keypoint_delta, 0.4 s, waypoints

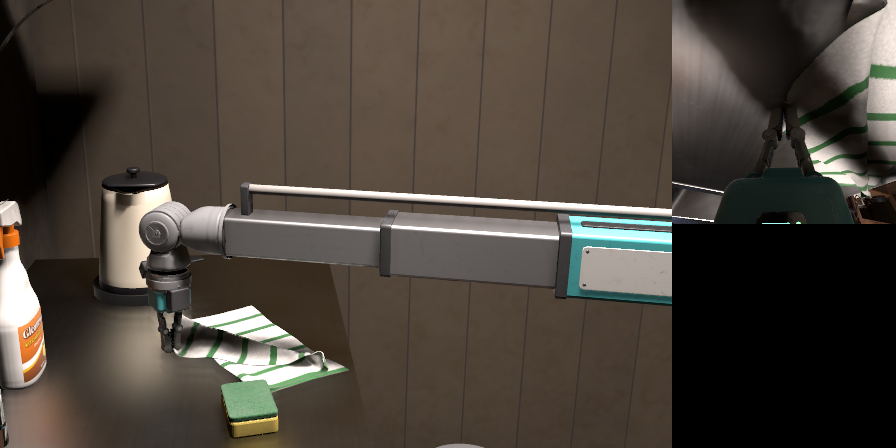R -262 563 1168, -2 100 -2, 80 3 59, 2. Camera 1486, 0 30 96, 100 0 0

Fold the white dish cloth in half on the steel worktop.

R504500509488496482495500487
